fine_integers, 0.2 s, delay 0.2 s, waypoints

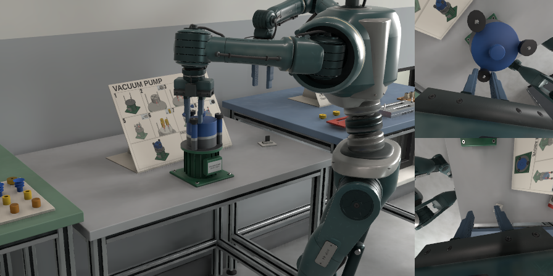R 332 -193 262, 0 -1 -100, 95 -31 1, 46. L 450 95 202, 0 0 -100, -98 -18 0, 27. Base. Camera -211 1540 655, 37 -87 -31, -92 -39 0
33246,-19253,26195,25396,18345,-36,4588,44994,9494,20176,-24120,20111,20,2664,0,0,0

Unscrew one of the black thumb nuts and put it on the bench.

33266,-19289,26261,25402,18339,-39,4588,44977,9480,20123,-28255,13545,-37,116,-39,34,-2
